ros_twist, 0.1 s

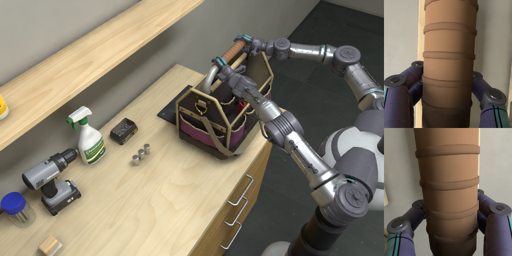R 575 -280 380, 97 22 -7, 7 2 100, 10, tips 0 -11 93, 8 12 96, -8 10 95. L 572 -118 382, 90 -43 -7, -7 3 -100, 9, tips 0 10 94, 8 -12 96, -8 -9 96. Camera 101 732 1104, 37 -56 -74, -83 -56 1

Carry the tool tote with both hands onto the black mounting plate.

right_twist: {linear: {x: -0.008, y: 0.002, z: 0.003}, angular: {x: 0.00, y: 0.00, z: 0.00}}
right_gripper: {position: 0.041}
right_thumb: {thumb_x: 0.000, thumb_y: -0.039, thumb_z: 0.003}
right_index: {index_x: 0.000, index_y: 0.000, index_z: 0.000}
right_middle: {middle_x: 0.000, middle_y: -0.053, middle_z: 0.008}
left_twist: {linear: {x: 0.000, y: -0.002, z: 0.000}, angular: {x: 0.00, y: 0.00, z: 0.00}}
left_gripper: {position: 0.046}
left_thumb: {thumb_x: 0.000, thumb_y: 0.022, thumb_z: 0.004}
left_index: {index_x: 0.000, index_y: -0.040, index_z: -0.005}
left_middle: {middle_x: 0.000, middle_y: 0.034, middle_z: 0.007}
